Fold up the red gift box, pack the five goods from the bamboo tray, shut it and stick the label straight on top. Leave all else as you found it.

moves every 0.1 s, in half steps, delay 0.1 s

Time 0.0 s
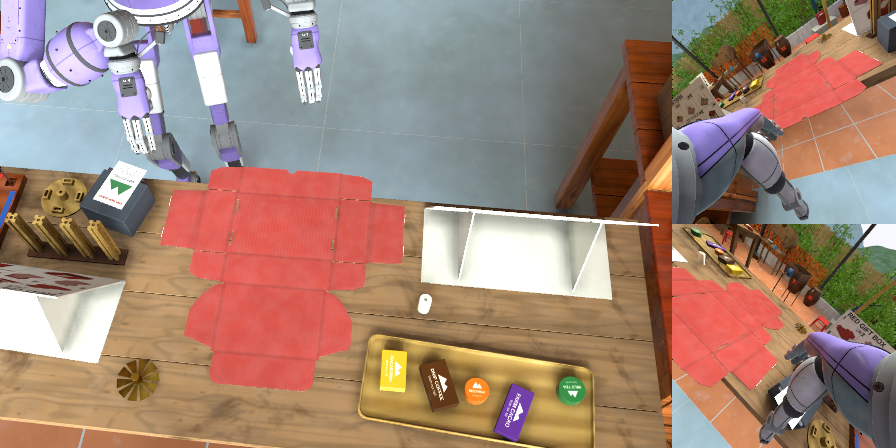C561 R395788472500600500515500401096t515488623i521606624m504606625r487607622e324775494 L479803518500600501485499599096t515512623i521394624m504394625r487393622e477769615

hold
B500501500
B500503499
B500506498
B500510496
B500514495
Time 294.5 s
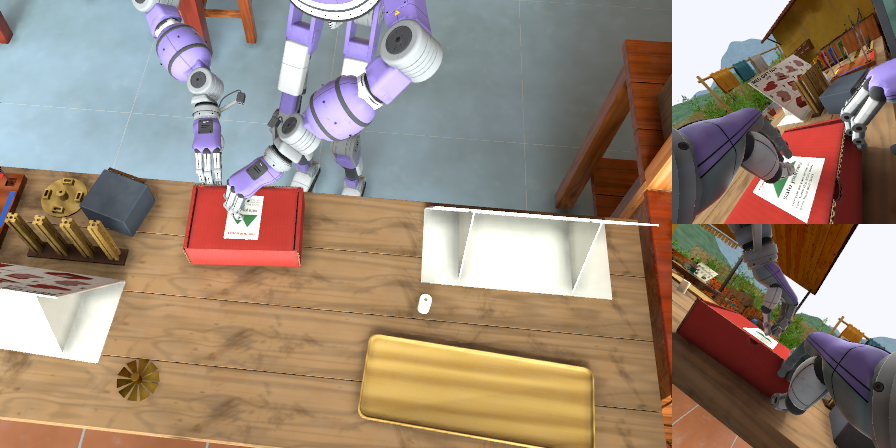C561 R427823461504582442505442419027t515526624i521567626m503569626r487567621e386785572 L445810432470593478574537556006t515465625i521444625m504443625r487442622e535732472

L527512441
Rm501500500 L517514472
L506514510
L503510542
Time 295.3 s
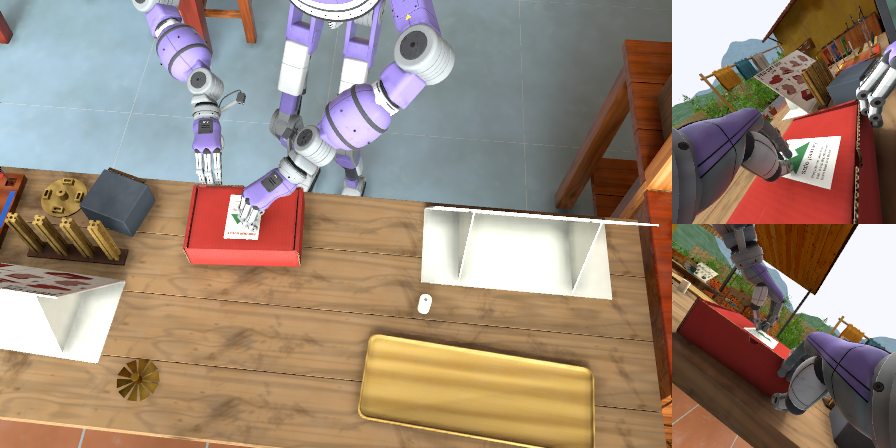C561 R427823461504582442505442418027t515526624i521567626m504568625r487567621e386785572 L452813430470593478574537555002t515460623i521444625m504443625r487442622e542735473

L507504562
L504504539t500506502
L502504516
Lt501505502
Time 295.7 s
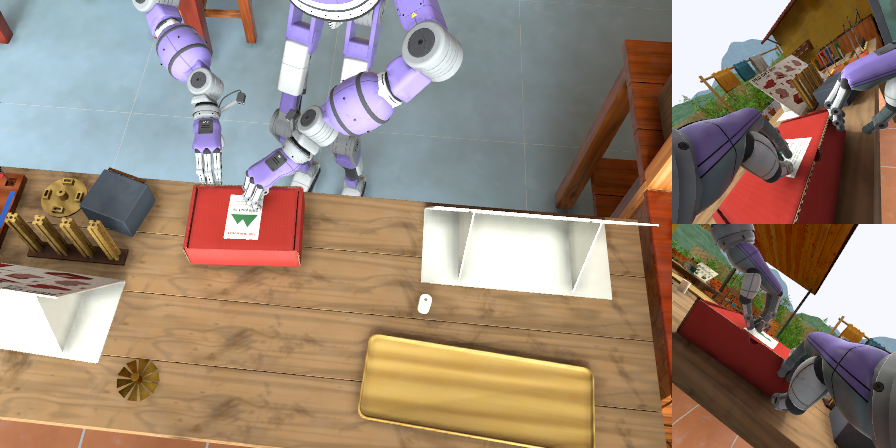C561 R427823461504582442505442418026t515526624i521567626m504567625r487567621e386785572 L453813442470593478574538556004t515462624i521444625m504443625r487442622e545734474

hold
R498492501t500498501i500503500m500503500r500503500 L501498504t501509501i500497500m500498500r500498500
R492458507500498500500 L516466502500496500500t501516501i500491500m500492500r500492500
R478424510502496499500t500498500 L533432498500492500500t501521500i500487500m500487500r500488500e545456511
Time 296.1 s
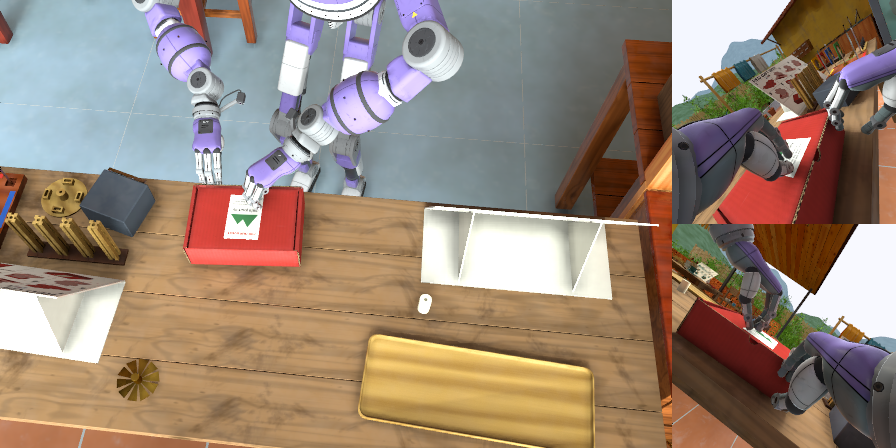C561 R427823461504582442505442418027t515525624i521568626m504568625r487568621e385784572 L453813442470593478574537556006t515463625i521443625m504443625r487442622e545734474

R454416496504496500500 L562424493498484501500t500510499e576464525
R432428479507498502500 L585440493497476503500t500501499
R421432468506500500500 L595448491497472503500e593492546
R419434467506500500500 L597450491497472503500
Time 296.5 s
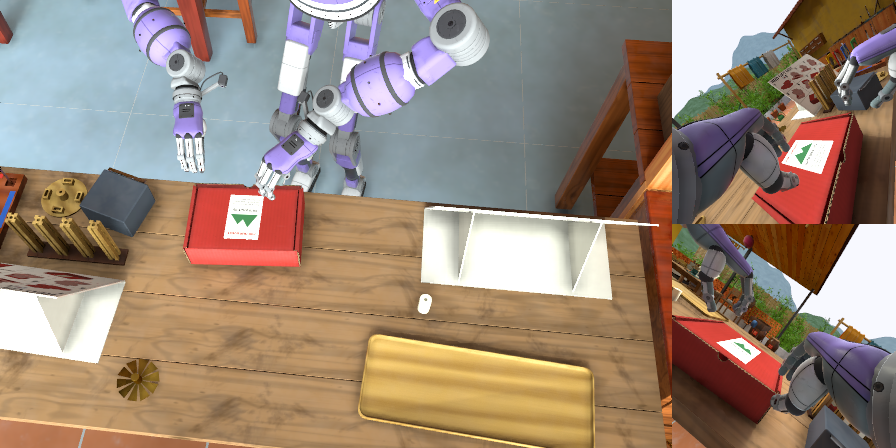C561 R418806460505583445507445417031t515524624i521570626m504570625r487570621e374771571 L466799441472592473567539564034t516480624i521431625m504430625r487430622e560727479

R415432468507500502500 L601452489499472503500
R420436471507500502500 L594458490498474501500t499499500e577500561
R452462482 L558476495498484501500
R483486494502500499500
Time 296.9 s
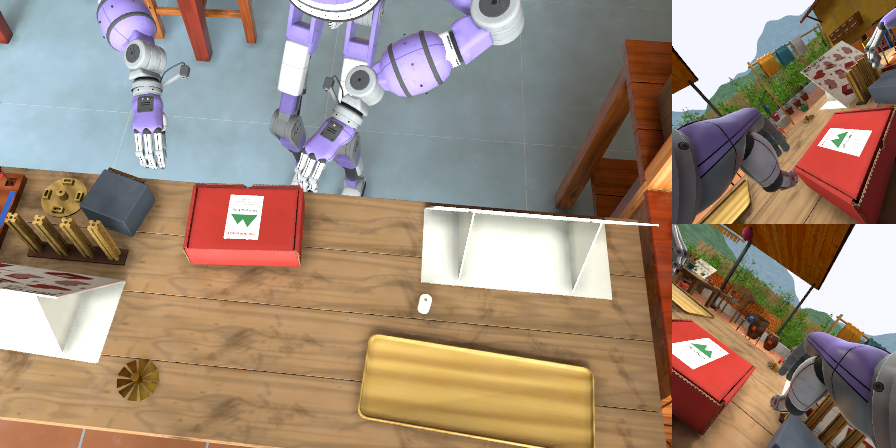C561 R400792454504586449508449415032t515524624i521570626m504570625r487570621e365754567 L487788438476591466552542575032t515477624i521430625m504430625r487430622e578726491

hold
hold
R500502500
hold
